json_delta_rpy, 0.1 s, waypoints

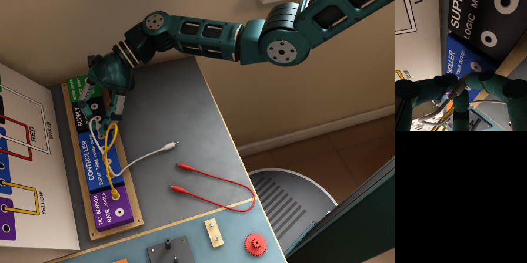R 420 385 78, -30 63 -72, -63 -69 -34, 10, tips 0 -13 152, 13 8 152, -10 6 152. Base. Camera -5 544 757, 35 -39 -85, -68 -73 6

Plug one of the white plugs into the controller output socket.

{"arm": {"position": {"x": -0.4, "y": 0.1, "z": -0.6}, "rotation": {"roll": 0.4, "pitch": 0.0, "yaw": 0.2}, "grip": 0.00, "thumb": {"thumb_x": 0.0, "thumb_y": 13.4, "thumb_z": -6.5}, "index": {"index_x": -16.0, "index_y": -9.0, "index_z": -9.4}, "middle": {"middle_x": 16.2, "middle_y": -9.1, "middle_z": -9.3}}, "base": {"forward": 0.8, "left": 0.0, "turn_left": 0.0}}
